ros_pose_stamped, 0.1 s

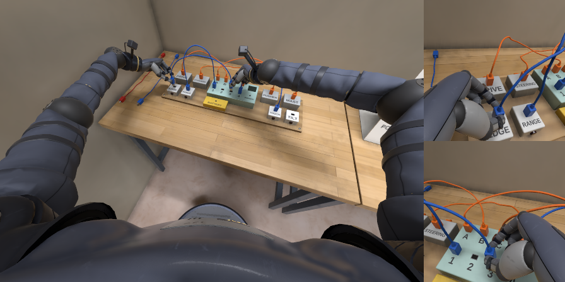R 686 -40 861, 14 58 -80, 97 -24 0, 3, tips 15 34 124, 17 59 125, 7 45 63, -10 43 55, -22 42 51. L 713 248 847, -17 -69 -71, -97 23 0, 4, tips 15 -33 124, 16 -58 125, 6 -45 63, -10 -43 56, -22 -42 51. Base. Camera 117 6 1296, 51 4 -86, 8 -100 0
right_pose: {position: {x: 0.6856, y: -0.0397, z: 0.8614}, orientation: {x: -0.746, y: -0.585, z: -0.250, w: 0.195}}
right_gripper: {position: 0.0033}
right_thumb: {thumb_x: 0.0146, thumb_y: 0.0338, thumb_z: 0.1236}
right_index: {index_x: 0.0170, index_y: 0.0594, index_z: 0.1252}
right_middle: {middle_x: 0.0068, middle_y: 0.0446, middle_z: 0.0630}
right_ring: {ring_x: -0.0101, ring_y: 0.0427, ring_z: 0.0551}
right_little: {little_x: -0.0220, little_y: 0.0418, little_z: 0.0508}
left_pose: {position: {x: 0.7126, y: 0.2478, z: 0.8468}, orientation: {x: 0.571, y: -0.726, z: 0.237, w: 0.301}}
left_gripper: {position: 0.0036}
left_thumb: {thumb_x: 0.0153, thumb_y: -0.0330, thumb_z: 0.1238}
left_index: {index_x: 0.0158, index_y: -0.0585, index_z: 0.1247}
left_middle: {middle_x: 0.0064, middle_y: -0.0448, middle_z: 0.0628}
left_ring: {ring_x: -0.0105, ring_y: -0.0429, ring_z: 0.0558}
left_little: {little_x: -0.0220, little_y: -0.0415, little_z: 0.0508}
base: {forward: 0.0000, left: 0.0000, turn_left: 0.000}

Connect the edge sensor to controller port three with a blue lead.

right_pose: {position: {x: 0.6850, y: -0.0408, z: 0.8594}, orientation: {x: -0.748, y: -0.577, z: -0.277, w: 0.175}}
right_gripper: {position: 0.0000}
right_thumb: {thumb_x: 0.0170, thumb_y: 0.0492, thumb_z: 0.1186}
right_index: {index_x: 0.0187, index_y: 0.0445, index_z: 0.1198}
right_middle: {middle_x: 0.0068, middle_y: 0.0446, middle_z: 0.0629}
right_ring: {ring_x: -0.0105, ring_y: 0.0424, ring_z: 0.0559}
right_little: {little_x: -0.0213, little_y: 0.0410, little_z: 0.0514}
left_pose: {position: {x: 0.7132, y: 0.2476, z: 0.8456}, orientation: {x: 0.569, y: -0.726, z: 0.252, w: 0.294}}
left_gripper: {position: 0.0000}
left_thumb: {thumb_x: 0.0173, thumb_y: -0.0490, thumb_z: 0.1187}
left_index: {index_x: 0.0181, index_y: -0.0439, index_z: 0.1190}
left_middle: {middle_x: 0.0063, middle_y: -0.0448, middle_z: 0.0627}
left_ring: {ring_x: -0.0107, ring_y: -0.0432, ring_z: 0.0557}
left_little: {little_x: -0.0216, little_y: -0.0415, little_z: 0.0507}
